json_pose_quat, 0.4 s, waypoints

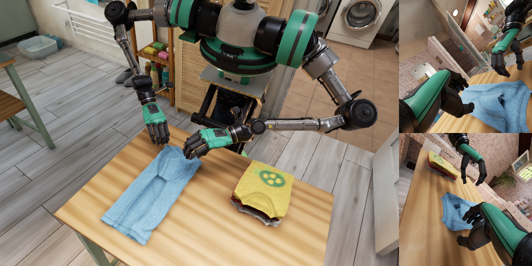R 374 -133 56, 15 22 -96, 55 79 26, 39, tips 14 20 125, 21 74 126, 4 74 126, -13 74 122, -28 76 109. L 433 30 121, 39 -42 -82, -54 62 -57, 40, tips 15 -19 125, 21 -74 125, 4 -75 125, -13 -75 122, -27 -77 109. Base. Camera 922 263 745, -65 -29 -70, -46 89 6
{"right": {"position": [0.374, -0.133, 0.056], "rotation": [0.039, 0.299, 0.945, 0.127], "gripper": 0.039, "thumb": [0.014, 0.020, 0.125], "index": [0.021, 0.074, 0.126], "middle": [0.004, 0.074, 0.126], "ring": [-0.013, 0.074, 0.122], "little": [-0.028, 0.076, 0.109]}, "left": {"position": [0.433, 0.030, 0.121], "rotation": [0.112, -0.337, 0.892, -0.278], "gripper": 0.040, "thumb": [0.015, -0.019, 0.125], "index": [0.021, -0.074, 0.125], "middle": [0.004, -0.075, 0.125], "ring": [-0.013, -0.075, 0.122], "little": [-0.027, -0.077, 0.109]}, "base": [0.000, 0.000, 0.000]}

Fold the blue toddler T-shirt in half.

{"right": {"thumb": [0.015, 0.020, 0.125], "middle": [0.004, 0.073, 0.126], "little": [-0.028, 0.077, 0.109]}, "left": {"position": [0.388, 0.059, 0.059], "rotation": [0.037, -0.300, 0.945, -0.124], "middle": [0.004, -0.074, 0.125], "little": [-0.027, -0.076, 0.109]}}
